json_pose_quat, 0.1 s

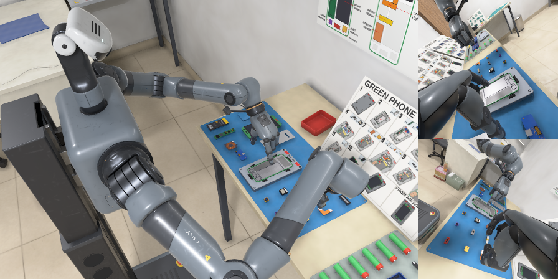R 522 -280 110, 0 1 -100, 15 99 1, 9, tips 17 28 107, 25 64 109, 6 44 75, -13 40 67. L 520 -3 56, -1 -1 -100, -16 99 -1, 67, tips 17 11 122, 29 -103 125, 6 -43 74, -13 -40 66. Base. Camera 71 -787 981, 23 69 -69, 91 -41 -11
{"right": {"position": [0.522, -0.280, 0.110], "rotation": [0.002, 0.077, 0.997, 0.004], "gripper": 0.009, "thumb": [0.017, 0.028, 0.107], "index": [0.025, 0.064, 0.109], "middle": [0.006, 0.044, 0.075], "ring": [-0.013, 0.040, 0.067]}, "left": {"position": [0.520, -0.003, 0.056], "rotation": [0.006, 0.082, -0.997, 0.006], "gripper": 0.067, "thumb": [0.017, 0.011, 0.122], "index": [0.029, -0.103, 0.125], "middle": [0.006, -0.043, 0.074], "ring": [-0.013, -0.040, 0.066]}, "base": [0.000, 0.000, 0.000]}

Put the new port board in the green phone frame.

{"right": {"position": [0.521, -0.280, 0.110]}, "left": {"position": [0.510, 0.012, 0.057], "rotation": [0.006, 0.086, -0.996, 0.006], "gripper": 0.046, "thumb": [0.017, -0.006, 0.118], "index": [0.028, -0.092, 0.125], "middle": [0.006, -0.043, 0.075]}}
